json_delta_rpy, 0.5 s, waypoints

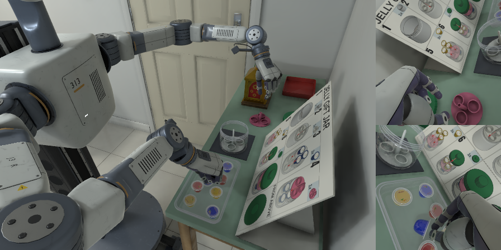R 491 -74 43, 1 0 -100, 93 38 1, 0, tips 15 39 125, 17 52 126, 7 43 74, -10 40 66, -21 39 60. L 654 312 123, 0 -1 -100, -56 83 -1, 13, tips 15 -27 124, 15 -66 125, 7 -44 74, -10 -40 66, -21 -39 60. Base. Camera 567 -510 602, -22 76 -61, 97 22 -8

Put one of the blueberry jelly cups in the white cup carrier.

{"right": {"position": {"x": 0.0, "y": 0.0, "z": -3.0}, "thumb": {"thumb_x": 0.9, "thumb_y": 10.3, "thumb_z": -3.5}, "index": {"index_x": 1.8, "index_y": -9.8, "index_z": -3.6}, "middle": {"middle_x": 0.0, "middle_y": 0.0, "middle_z": -3.0}, "ring": {"ring_x": 0.0, "ring_y": 0.0, "ring_z": -3.0}, "little": {"little_x": 1.0, "little_y": 0.0, "little_z": -3.0}}, "left": {"position": {"x": -0.1, "y": -0.1, "z": 0.1}, "grip": 0.14, "thumb": {"thumb_x": -0.2, "thumb_y": 0.2, "thumb_z": 0.0}, "index": {"index_x": 0.4, "index_y": 0.0, "index_z": 0.0}, "middle": {"middle_x": -0.1, "middle_y": -0.4, "middle_z": -0.3}, "ring": {"ring_x": -0.1, "ring_y": -0.8, "ring_z": -0.7}, "little": {"little_x": 0.7, "little_y": 0.5, "little_z": 0.1}}}
